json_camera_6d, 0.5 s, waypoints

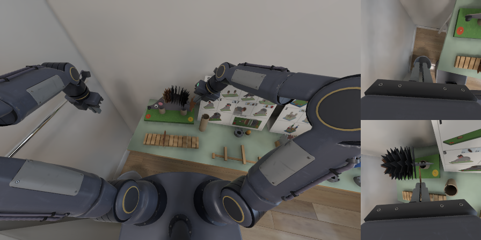R 83 -105 629, -41 27 87, 89 31 32, 2. L -400 -46 575, -12 44 89, 99 15 6, 7. Base. Head 0 54. Camera 682, 0 -58 -81
{"right": {"position": [0.083, -0.105, 0.629], "rotation": [0.186, -0.910, 0.370, 0.893, 0.314, 0.322], "gripper": 0.002}, "left": {"position": [-0.400, -0.046, 0.575], "rotation": [0.101, -0.887, 0.450, 0.987, 0.145, 0.064], "gripper": 0.007}, "base": [0.000, 0.000, 0.000], "head": [-0.002, 0.951]}

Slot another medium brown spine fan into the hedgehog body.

{"right": {"position": [0.087, -0.153, 0.684], "rotation": [0.219, -0.898, 0.381, 0.816, 0.382, 0.433], "gripper": 0.000}, "left": {"position": [-0.400, -0.046, 0.575], "rotation": [0.101, -0.887, 0.451, 0.987, 0.145, 0.063], "gripper": 0.009}, "base": [0.000, 0.000, 0.000], "head": [-0.003, 0.950]}
